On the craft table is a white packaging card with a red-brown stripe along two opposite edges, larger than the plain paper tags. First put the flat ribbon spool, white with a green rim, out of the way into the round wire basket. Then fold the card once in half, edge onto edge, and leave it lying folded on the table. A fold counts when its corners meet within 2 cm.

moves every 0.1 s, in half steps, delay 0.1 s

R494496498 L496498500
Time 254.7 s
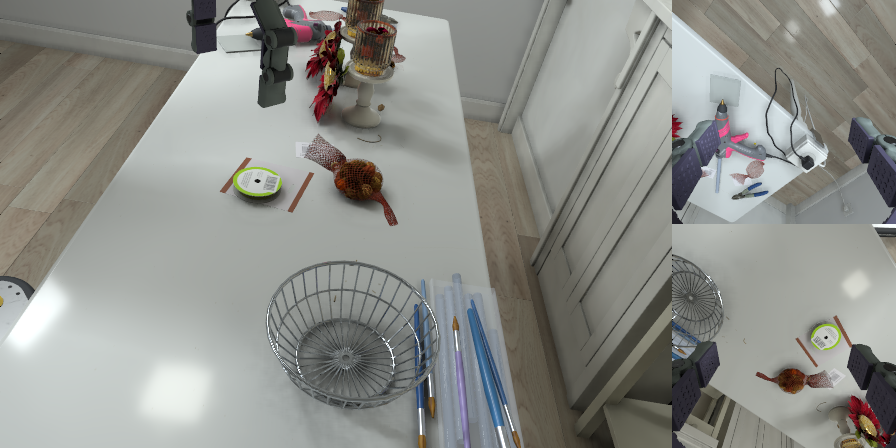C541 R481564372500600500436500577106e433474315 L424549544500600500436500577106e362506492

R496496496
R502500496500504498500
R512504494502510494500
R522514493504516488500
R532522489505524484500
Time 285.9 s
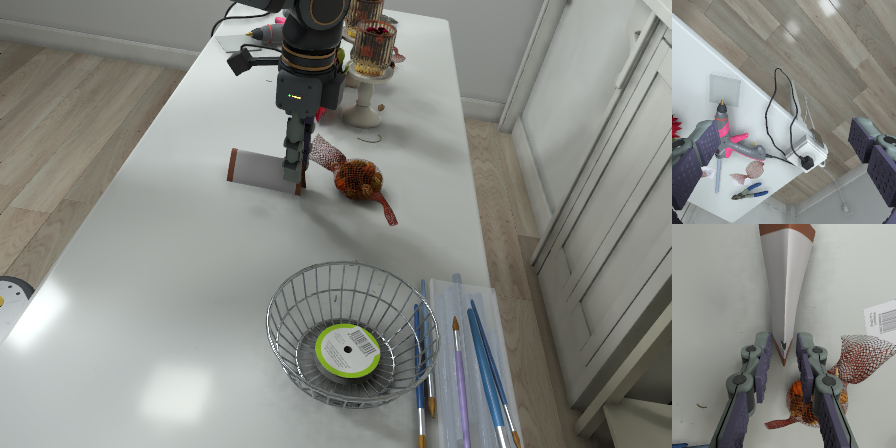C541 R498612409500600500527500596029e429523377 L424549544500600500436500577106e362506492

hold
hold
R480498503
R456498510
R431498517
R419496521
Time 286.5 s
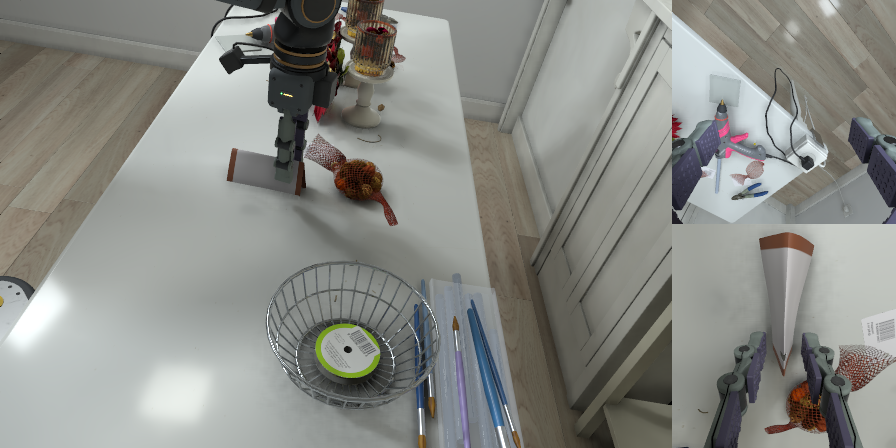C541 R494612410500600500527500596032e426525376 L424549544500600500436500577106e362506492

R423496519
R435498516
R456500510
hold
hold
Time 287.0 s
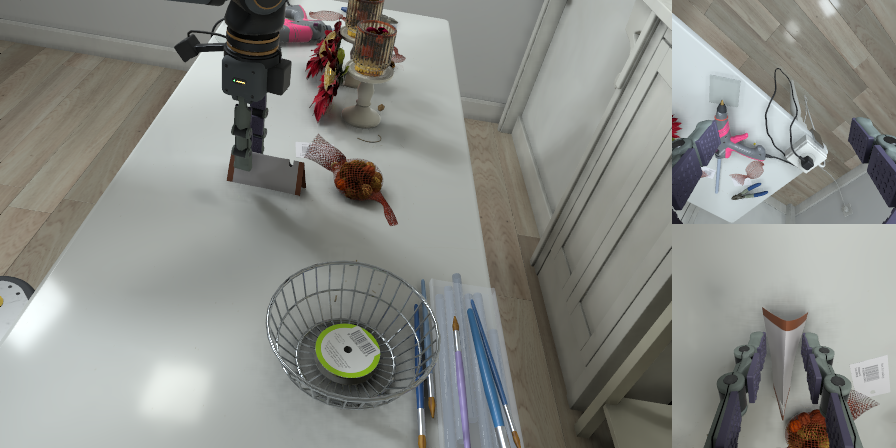C541 R481611414501600500527500596032e414533371 L423549544500600500436500577106e362506492

R498498500500500500468
hold
hold
hold
hold
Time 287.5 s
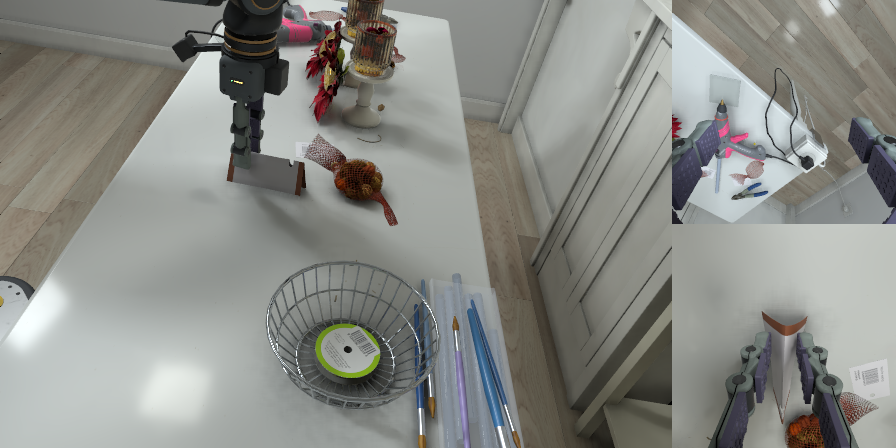C541 R480612414500600500527500596017e413533371 L424549544500600500436500577106e362506492

hold
hold
hold
R498498500500500500530
hold
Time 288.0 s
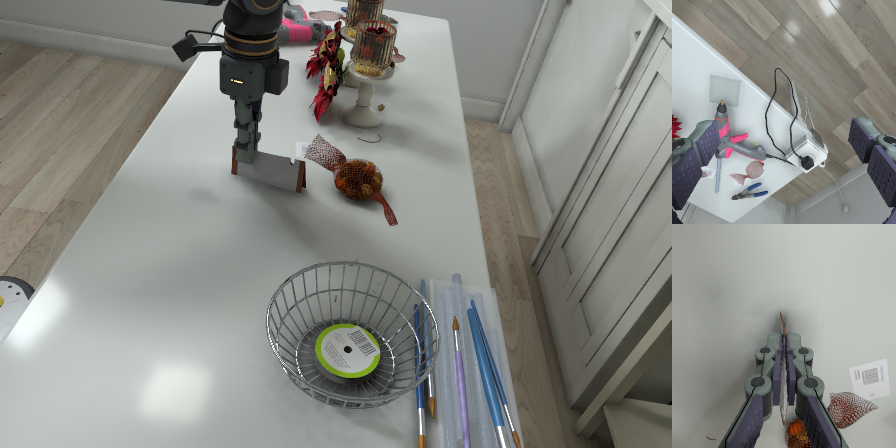C541 R480612414500600500527500596002e413533371 L424549544500600500436500577106e362506492

hold
hold
hold
hold
hold
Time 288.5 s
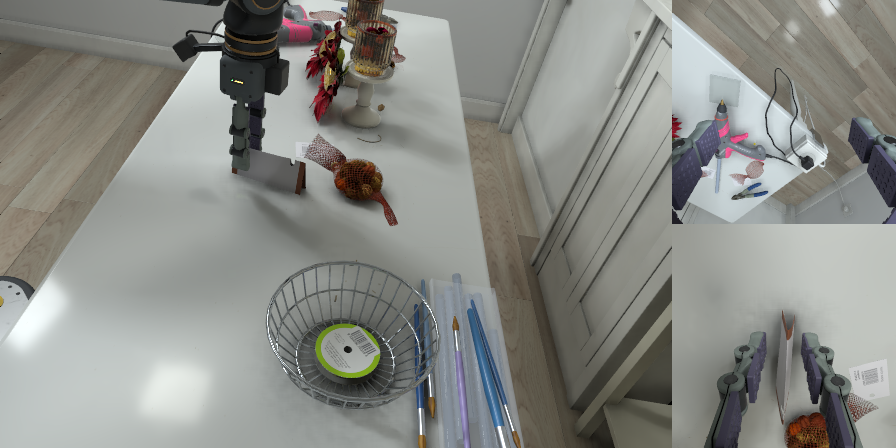C541 R480612414500600500527500596032e413533371 L424549544500600500436500577106e362506492

R506496492
R519496485
R527494473
R523492465
R512488458
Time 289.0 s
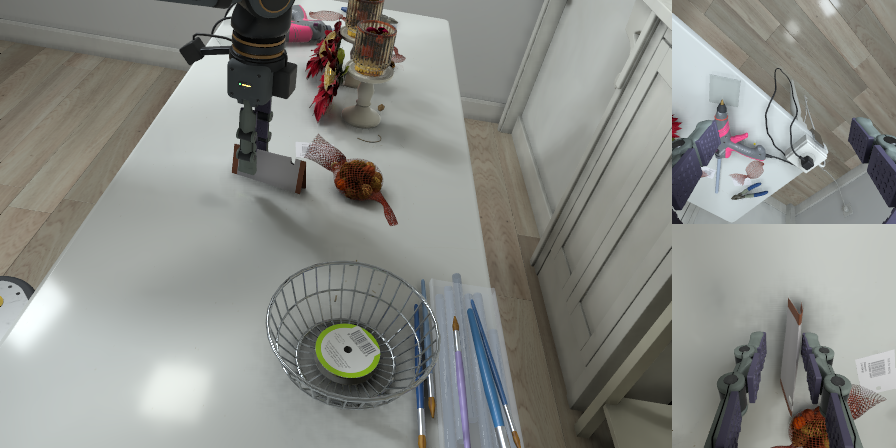C541 R483611411500600500527500596032e415532371 L424549544500600500436500577106e362506492

R500488454
R492488452
R488490454
R489492462
hold
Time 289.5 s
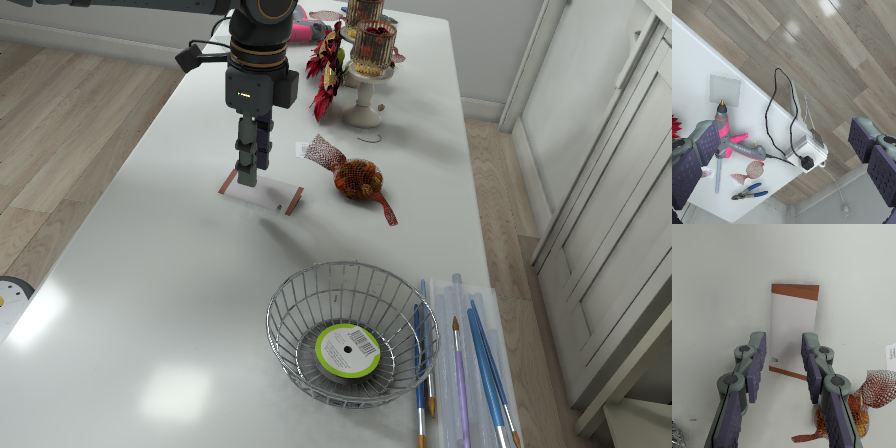C541 R484609401501600500527500596032e415532362 L423549544500600500436500577106e362506492

hold
hold
hold
hold
hold
R496498498
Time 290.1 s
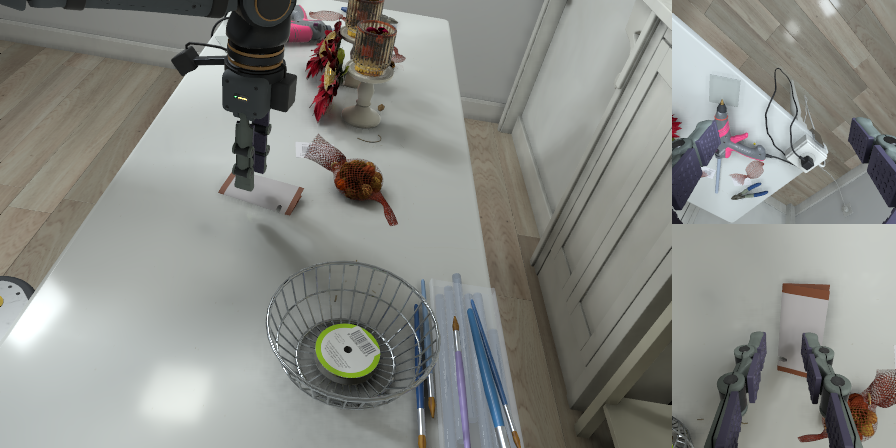C541 R483609400500600500527500596032e415532360 L424549544500600500436500577106e362506492

hold
hold
R498498500
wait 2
R506504500500500500476
R512512498500500500468
R514520499
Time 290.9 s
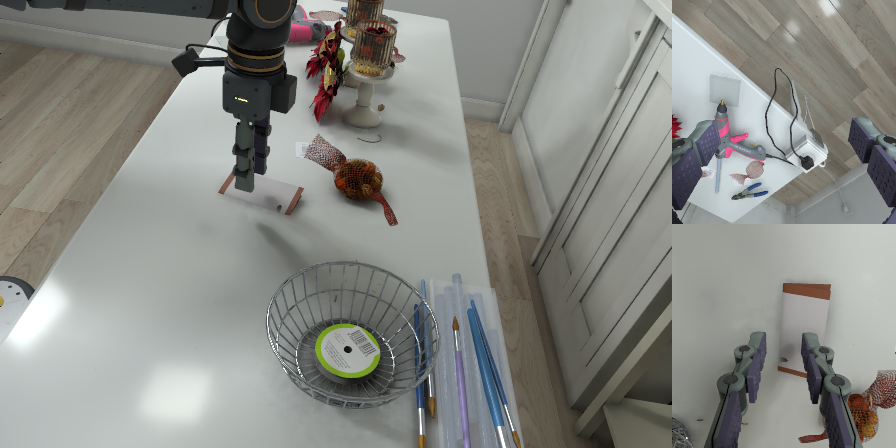C541 R484610399500600500527500596032e415532360 L424549544500600500436500577106e362506492

R512524498
R508526500
R504526500
R500524498
R500520498
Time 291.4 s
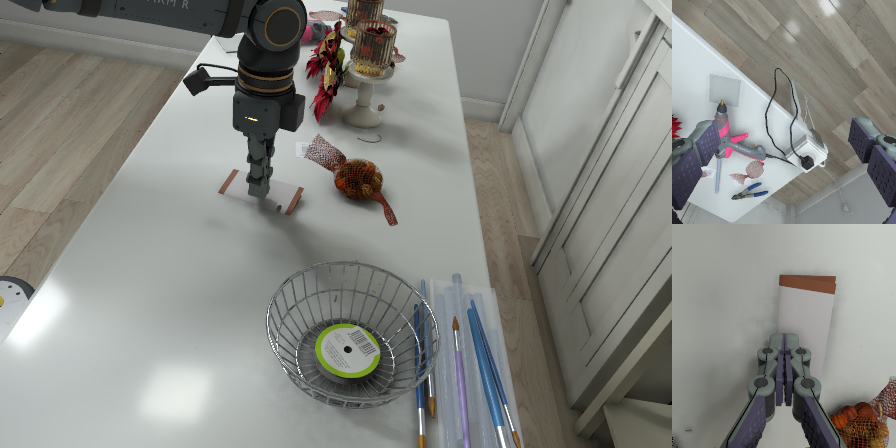C541 R486616399500600500527500596000e418531364 L424549544500600500436500577106e362506492

R500516500
R498512500
R496510500
R496508500
hold
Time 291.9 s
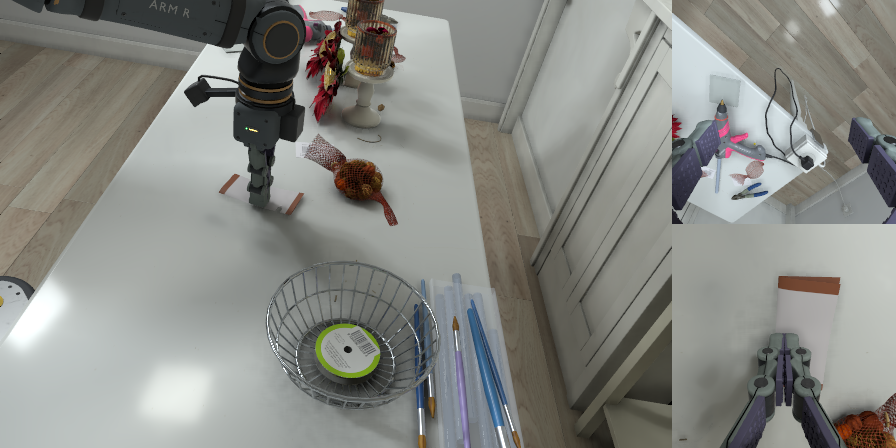C541 R487619399500600500527500596000e419530366 L423549544500600500436500577106e362506492

hold
hold
R494480498500500500510
R490454496500500500540
R478422493500500500540
R462408489502500500540
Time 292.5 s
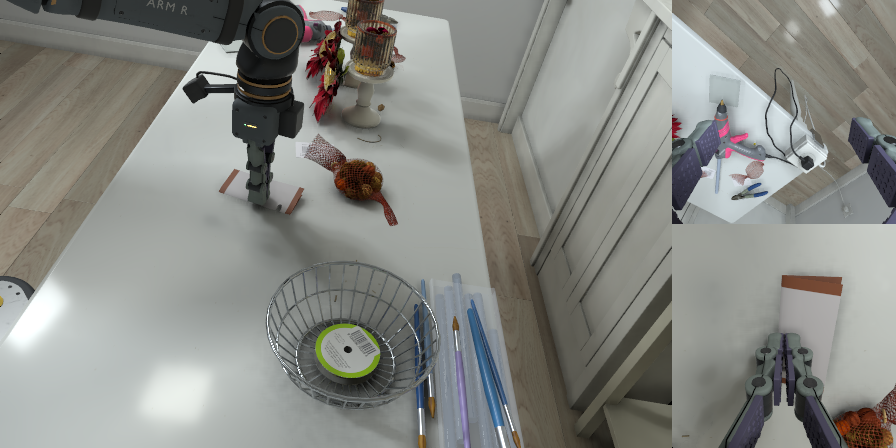C541 R486616399501600500527500596005e417531364 L424549544500600500436500577106e362506492

R449414484500500500540
R445432484500500502540
R458460488500500502540
R478482493500500502540
R492494498500500502533
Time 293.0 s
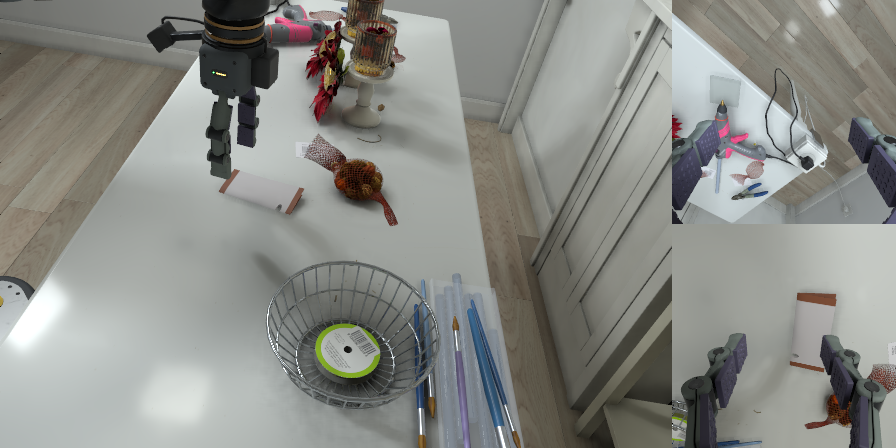C541 R477600397501600500527499596073e411532350 L423548543500600500436500577106e362506492

hold
hold
hold
hold
hold
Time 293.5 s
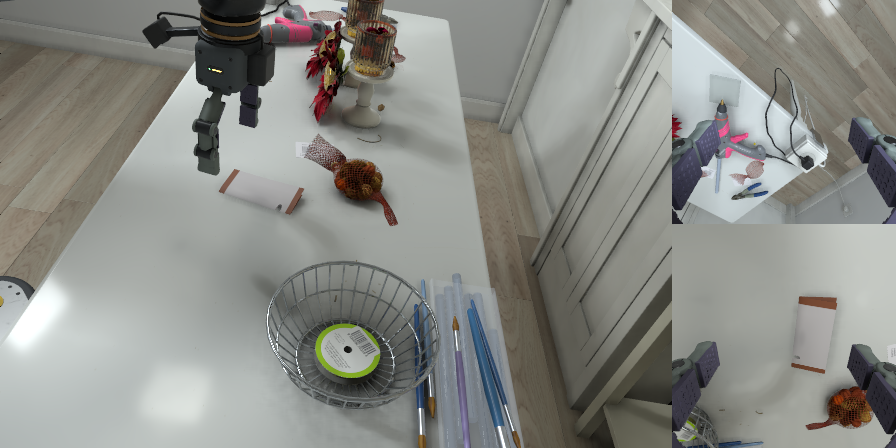C541 R477600396500600500527500596106e410532349 L424549544500600500436500577106e362506492

hold
hold
hold
hold
hold
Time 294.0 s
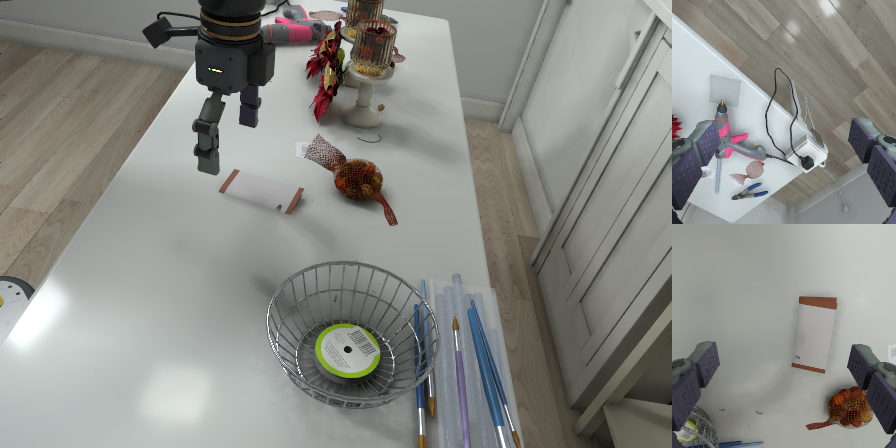C541 R477600396500600500527500596106e410532349 L424549544500600500436500577106e362506492

hold
hold
hold
hold
hold
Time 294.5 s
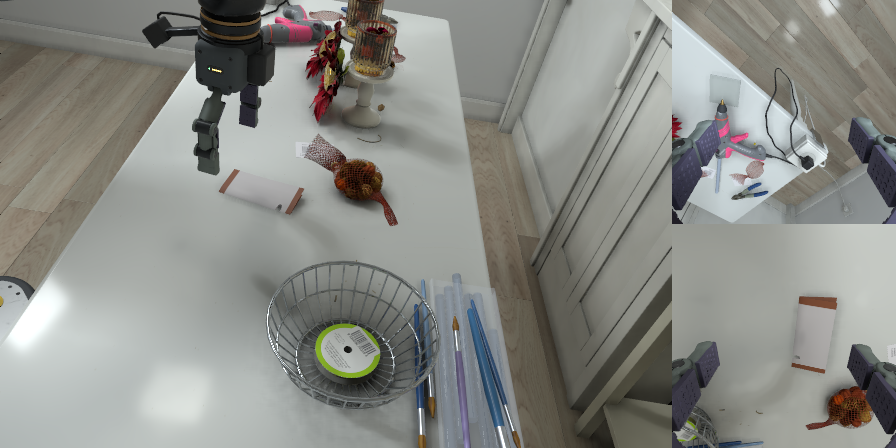C541 R477600396500600500527500596106e410532349 L424549544500600500436500577106e362506492

done
